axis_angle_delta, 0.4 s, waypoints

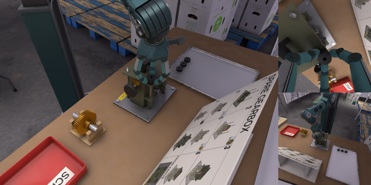R 256 -431 163, 0 0 -100, -34 -94 0, 25, tips 0 -21 152, 18 10 152, -18 10 152. Base. Camera 120 -893 571, 14 69 -70, 98 -19 1

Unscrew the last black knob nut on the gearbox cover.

position: 0.0 -0.1 0.1; rotation: -0.87 -0.45 0.19 0.1; gripper: 2.9; thumb: 0.0 -0.3 0.0; index: 0.1 0.1 -0.1; middle: -0.1 0.1 -0.1
base: 0.0 0.0 0.0
